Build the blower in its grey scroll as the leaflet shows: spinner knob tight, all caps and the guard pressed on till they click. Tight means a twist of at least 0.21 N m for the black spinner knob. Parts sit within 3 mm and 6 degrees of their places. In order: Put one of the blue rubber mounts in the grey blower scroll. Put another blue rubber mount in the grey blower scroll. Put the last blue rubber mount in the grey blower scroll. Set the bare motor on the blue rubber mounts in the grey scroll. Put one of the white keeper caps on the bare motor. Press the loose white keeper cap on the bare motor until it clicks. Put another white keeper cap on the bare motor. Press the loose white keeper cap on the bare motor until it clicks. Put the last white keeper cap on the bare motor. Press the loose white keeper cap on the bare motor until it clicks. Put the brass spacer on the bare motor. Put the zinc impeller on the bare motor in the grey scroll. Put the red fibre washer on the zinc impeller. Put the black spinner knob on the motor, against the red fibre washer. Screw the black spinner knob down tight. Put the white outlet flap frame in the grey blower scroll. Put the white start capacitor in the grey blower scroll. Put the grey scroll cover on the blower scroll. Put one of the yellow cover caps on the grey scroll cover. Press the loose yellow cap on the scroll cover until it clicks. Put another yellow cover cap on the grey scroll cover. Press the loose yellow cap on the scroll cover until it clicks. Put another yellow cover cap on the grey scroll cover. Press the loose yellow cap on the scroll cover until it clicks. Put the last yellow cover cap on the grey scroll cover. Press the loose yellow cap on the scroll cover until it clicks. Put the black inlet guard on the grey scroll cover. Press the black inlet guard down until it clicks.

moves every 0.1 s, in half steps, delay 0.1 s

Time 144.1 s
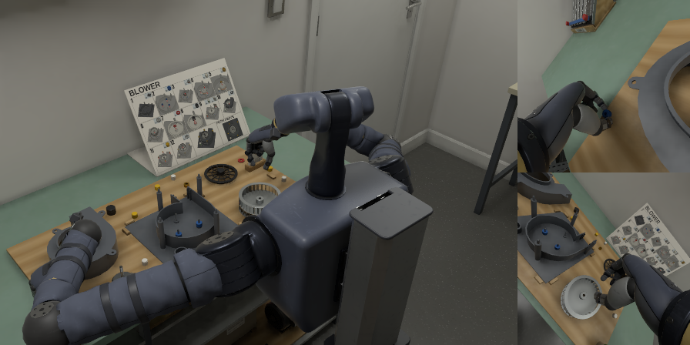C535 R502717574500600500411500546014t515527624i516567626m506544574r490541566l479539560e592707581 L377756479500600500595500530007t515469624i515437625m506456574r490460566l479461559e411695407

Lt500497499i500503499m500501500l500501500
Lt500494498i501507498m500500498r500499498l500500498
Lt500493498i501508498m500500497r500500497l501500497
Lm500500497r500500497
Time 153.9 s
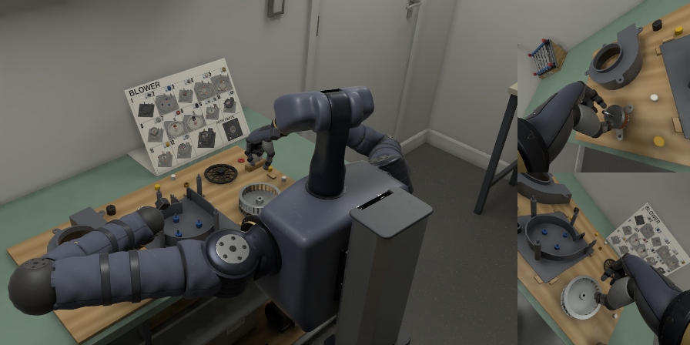C535 R502717574500600500411500546014t515527624i516567626m506544574r490541566l479539560e592707581 L418742490500600500594500467014t515474624i515432625m506457574r490460566l479461560e408672410

hold
Lt500504501i500494502m500500505
Lt500516502i500482502m499494523
Lt500529501i503474501m499471544
Lt501532498i507471498m500448544
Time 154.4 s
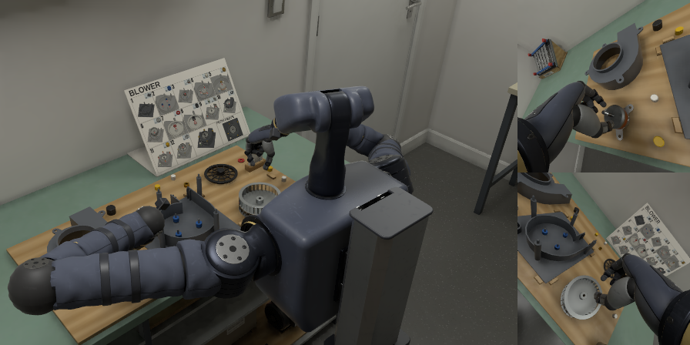C535 R502717574500600500411500546014t515527624i516567626m506544574r490541566l479539560e592707581 L418742490500600500594500467022t515478625i515425627m505457582r490460566l479461560e408672410

Lt501524497i504480497m501448527
Li505489497m501463507
Lm501482500
hold
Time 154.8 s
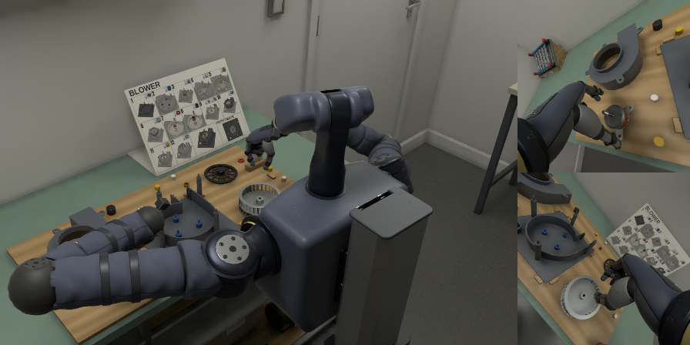C535 R502717574500600500411500546014t515527624i516567626m506544574r490541566l479539560e592707581 L418742490500600500594500467096t516512623i522397625m506398626r490460566l479461560e408672410

hold
hold
hold
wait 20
L502512500t499489502i501502500m500505500
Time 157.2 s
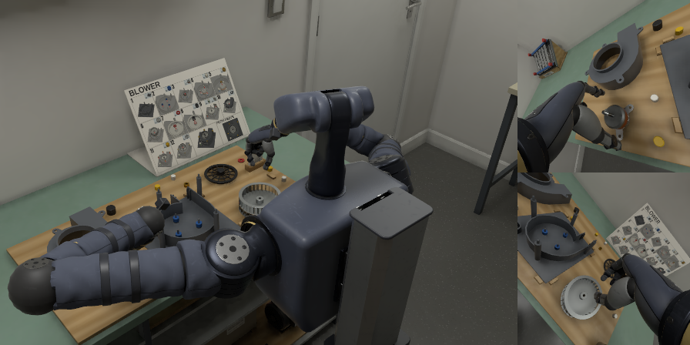C535 R502717574500600500411500546014t515527624i516567626m506544574r490541566l479539560e592707581 L418742490500600500594500467096t516512623i523398626m506394625r490460566l479461560e408672410

L502526500i501509500m500512500e498518510
L502532500e496520507
L500530500t500495500m500511500
L500528500t500497500i500500499m500505500
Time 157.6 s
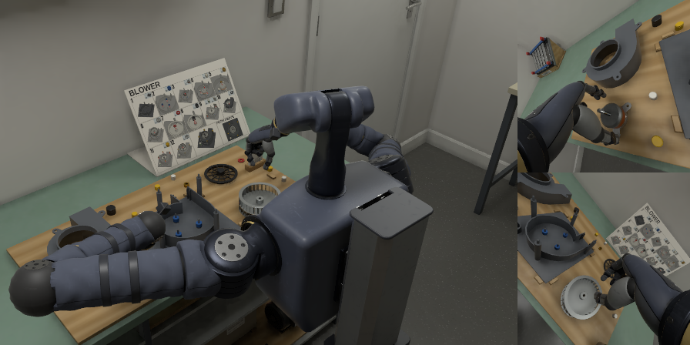C535 R502717574500600500411500546014t515527624i516567626m506544574r490541566l479539560e592707581 L418746490500600500595500467082t515502625i524407627m506404625r490460566l479461560e408675412

L502522499t500497500i500502500m500504500
L502514499t500498500i500501500m500501500
L500504500t501488500i499506500m500506499r500500498l500500498
Lt500498500i499500500m500502500r500499500l500500499
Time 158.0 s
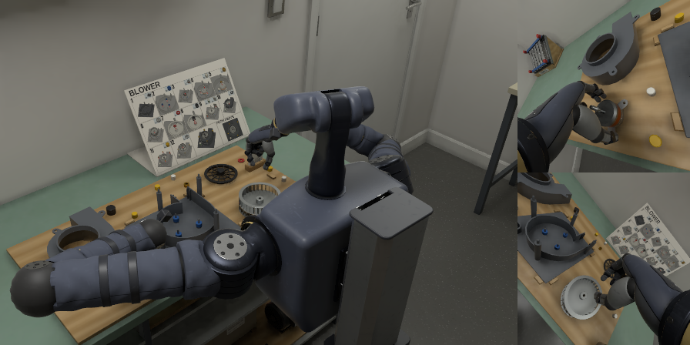C535 R502717574500600500411500546014t515527624i516567626m506544574r490541566l479539560e592707581 L418751490500600500594500467074t515498625i524409626m506409625r490460566l479461560e407677413

Lt500487500i499507500m500507499r500499498l500500498
Lt500499500i500503500m500504501r500500501l500500501
Lt500498499m500505500
Lt500498499i501503499m500505500
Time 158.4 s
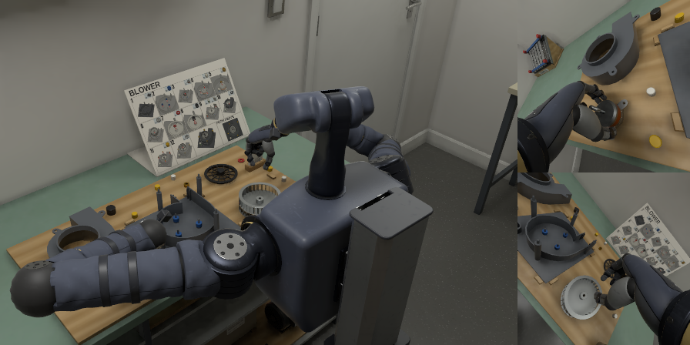C535 R502717574500600500411500546014t515527624i516567626m506544574r490541566l479539560e592707581 L418751490500600500594500467058t515488625i523415626m506416625r490459565l479461558e407677413

Lt500497500i501503500m500505500
Lt500496500i500504500m500505500
Lt500496500i500505500m500499500
Lt500501500i500505500m500499500
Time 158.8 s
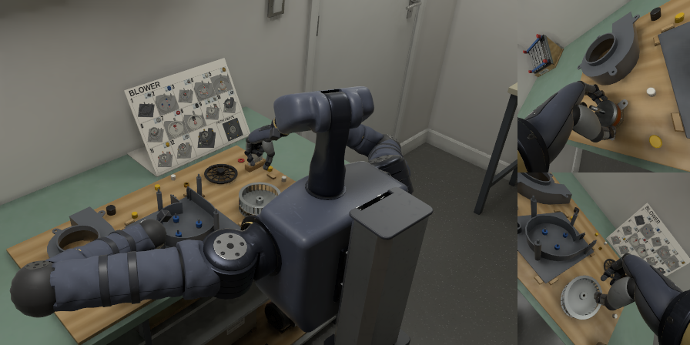C535 R502717574500600500411500546014t515527624i516567626m506544574r490541566l479539560e592707581 L418751490500600500594500467053t515487624i524418626m506420625r490460566l479461560e407677413

Li500505500
Lt500490499m500506499r500500499l500500499
Lt501479497i499509499m500511498r500500497l500500497
Lt502470493i498514497m500515496l501500497
Lt502472494r500500497
Lt502471493i499516497m500516496r500500497l501499498
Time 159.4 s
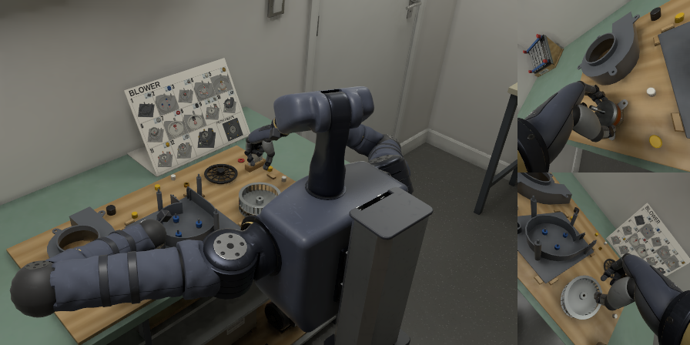C535 R502717574500600500411500546014t515527624i516567626m506544574r490541566l479539560e592707581 L418751490500600500594500467049t515484624i524421625m506421625r490460563l479461557e407677413

Ll501500498
Lr500500497l500500498
Lr500500497l500500498
hold
Lr500499498l500499498
